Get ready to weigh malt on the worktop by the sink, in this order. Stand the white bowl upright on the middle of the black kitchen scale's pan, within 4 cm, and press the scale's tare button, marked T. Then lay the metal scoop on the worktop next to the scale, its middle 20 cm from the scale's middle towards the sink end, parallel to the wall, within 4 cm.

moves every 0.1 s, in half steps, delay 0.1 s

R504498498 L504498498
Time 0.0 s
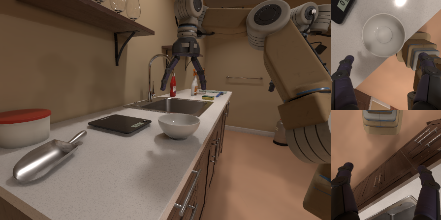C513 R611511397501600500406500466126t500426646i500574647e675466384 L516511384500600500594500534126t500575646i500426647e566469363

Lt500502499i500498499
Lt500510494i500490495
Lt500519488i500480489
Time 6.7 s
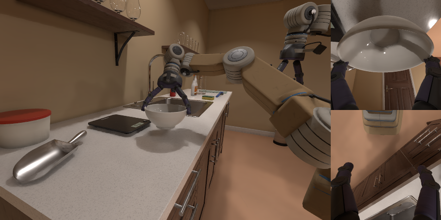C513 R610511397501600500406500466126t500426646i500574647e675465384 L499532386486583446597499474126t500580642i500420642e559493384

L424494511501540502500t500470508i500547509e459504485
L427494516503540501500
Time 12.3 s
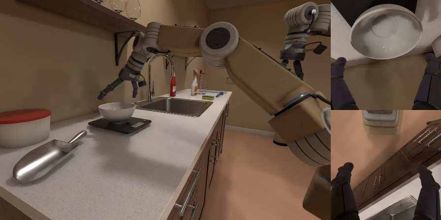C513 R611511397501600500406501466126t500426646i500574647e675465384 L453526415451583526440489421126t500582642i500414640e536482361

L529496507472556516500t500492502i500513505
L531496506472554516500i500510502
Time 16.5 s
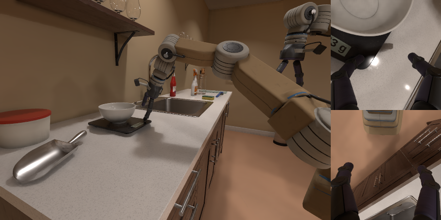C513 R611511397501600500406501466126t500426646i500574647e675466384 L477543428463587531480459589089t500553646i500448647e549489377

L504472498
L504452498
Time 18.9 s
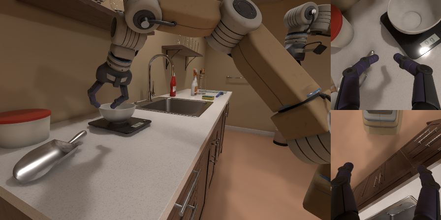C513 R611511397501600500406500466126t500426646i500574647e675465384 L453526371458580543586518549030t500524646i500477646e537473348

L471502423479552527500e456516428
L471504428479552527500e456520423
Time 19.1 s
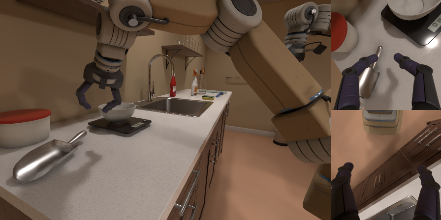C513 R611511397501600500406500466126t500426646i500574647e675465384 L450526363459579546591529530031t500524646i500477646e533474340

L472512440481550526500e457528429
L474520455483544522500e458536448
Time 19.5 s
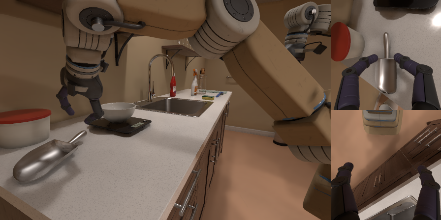C513 R611511397501600500406500466126t500426646i500574647e675466385 L443530351462579549588546494031t500524646i500476646e524479326

L485546500
L492536506500500500500
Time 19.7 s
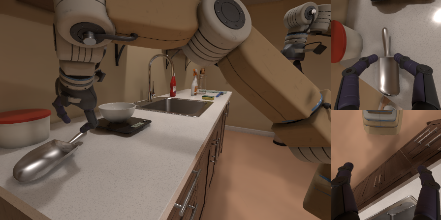C513 R610511397501600500406500466126t500426646i500574647e675465385 L441536351462579549588547492031t500524646i500476646e521482326

L500518504
hold
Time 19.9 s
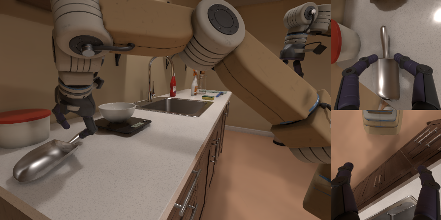C513 R610511397501600500406500466126t500426646i500574647e675465384 L440540352462579549588547491031t500524646i500476646e520484327

L504496498
hold
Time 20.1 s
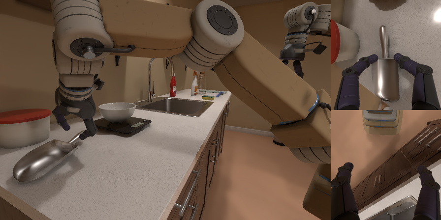C513 R611511397501600500406500466126t500426646i500574647e675465384 L440540352462579549588547492031t500524646i500476646e520484327

L502498499
L497508508
L491520515
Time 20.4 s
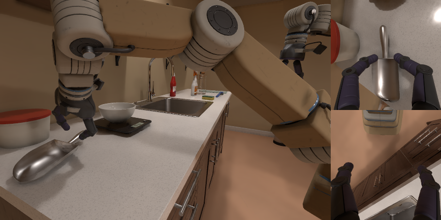C513 R611511397501600500406500466126t500426646i500574647e675465384 L440540352462579549588547492031t500524646i500476646e520484327

L486530523501498502500
L483534527
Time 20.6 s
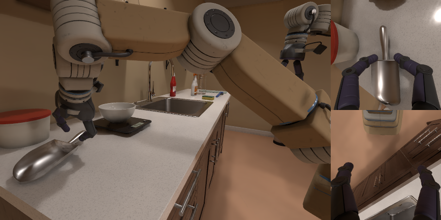C513 R611511397501600500406500466126t500426646i500574647e675465384 L439542353462579549588547492031t500524646i500476646e518486328

L486530523
L489522516
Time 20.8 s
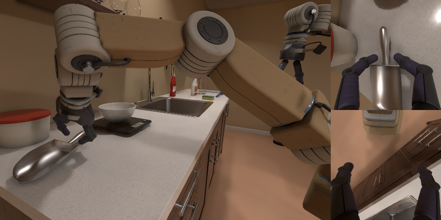C513 R610511397501600500406500466126t500426646i500574647e675465384 L436546356461578549588548492031t500524646i500476646e517488330

L497510508
L501500502
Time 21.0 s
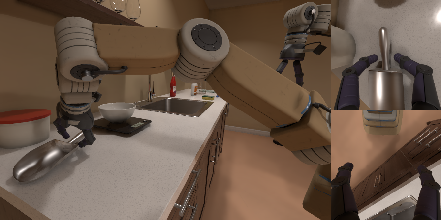C513 R610511397501600500406501466126t500426646i500574647e675465384 L435549358461578549588548492031t500524646i500476646e516490331

hold
Lt500494500i500505500
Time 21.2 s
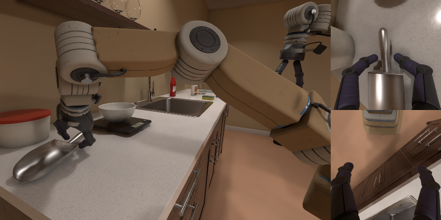C513 R611511397501600500406500466126t500426646i500574647e675465384 L435550359461578549587548492031t500524646i500476646e516491331

Lt500487500i500512500
hold
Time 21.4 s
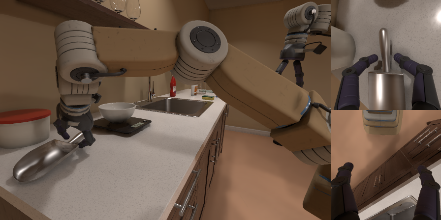C513 R611511397501600500406500466126t500426646i500574647e675465384 L434550359461578549587548492030t500523646i500477646e516491331

Lt500496498i500506498
Lt500489494i500518492
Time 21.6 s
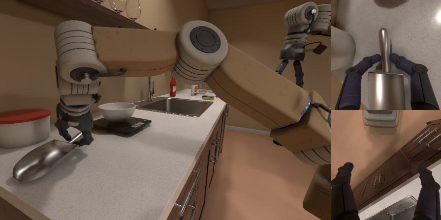C513 R611511397501600500406500466126t500426646i500574647e675465384 L434550359461578549587548492014t500515647i500484647e516491331

Lt500479488i500532482
L504494498t500473485i500537477
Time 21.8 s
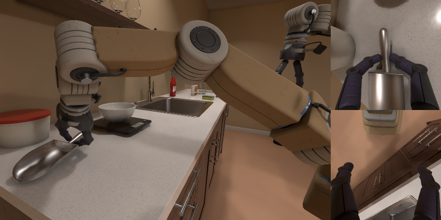C513 R611511397501600500406500466126t500426646i500574647e675465384 L434550359461578549587548493013t500515645i500485646e516491331

L504482498
L504468498t500473485i500537477
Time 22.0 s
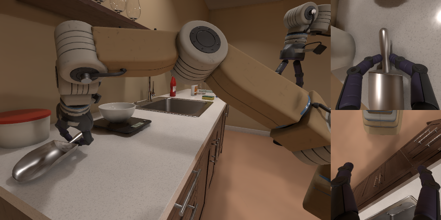C513 R611511397501600500406501466126t500426646i500574647e675465384 L434550359461578549587548492011t500513645i500486645e516491331

L504454500
L504446500
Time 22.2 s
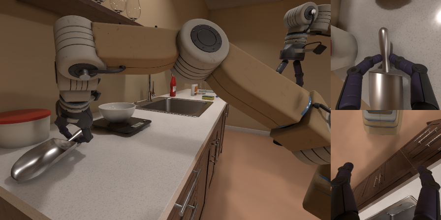C513 R610511397501600500406501466126t500426646i500574647e675465384 L434547359461578549587548493010t500513645i500486645e516490330

L504452500
L504466498t500481489i500528482
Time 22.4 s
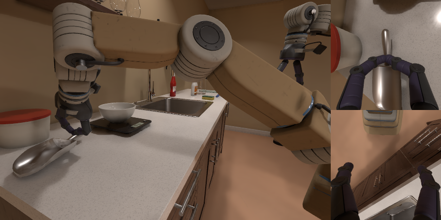C513 R611511397501600500406501466126t500426646i500574647e675465384 L434541359461578549587548492000t500505642i500495642e516489328

L504480498t500482491i500526484
L504504498t500504502i500498502
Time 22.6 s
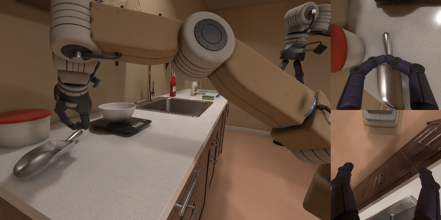C513 R611511397501600500406500466126t500426646i500574647e675465384 L434538359461578549587548493000t500505642i500495642e516489326

Lt500495498i500513495
Lt500484492i500526485
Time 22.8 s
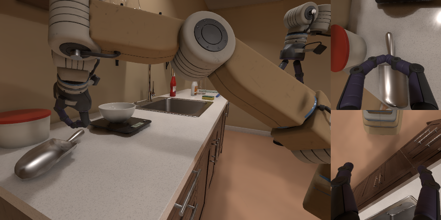C513 R611511397501600500406500466126t500426646i500574647e675465384 L434538359461578549587548493000t500506643i500494643e516489326

Lt500480489i500529481
Li500528481
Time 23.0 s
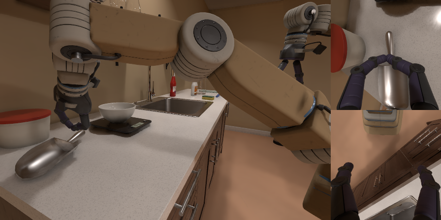C513 R610511397501600500406501466126t500426646i500574647e675465384 L434539359461578549587548492000t500507643i500496643e516489326

Lt500505503i500493504
hold
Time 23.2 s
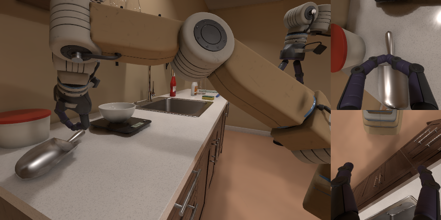C513 R611511397501600500406501466126t500426646i500574647e675465384 L434539359461578549587548493000t500506643i500496643e516489326

Li500494503
hold
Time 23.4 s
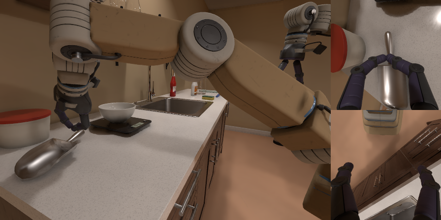C513 R611511397501600500406501466126t500426646i500574647e675465384 L434539359461578549587548493000t500509645i500493645e516489326

hold
hold
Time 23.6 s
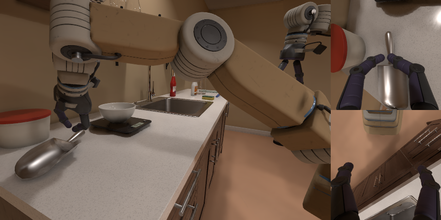C513 R611511397501600500406501466126t500426646i500574647e675465384 L434539359461578549587548492005t500511646i500490646e516489326

hold
hold
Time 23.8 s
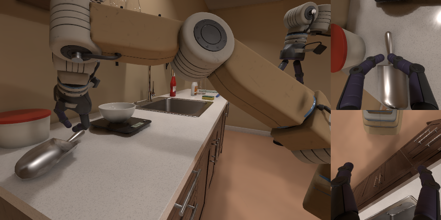C513 R611511397501600500406501466126t500426646i500574647e675465384 L434539359461578549587548492005t500511646i500490647e516489326

hold
L509504496500496500500t500509500i500491500
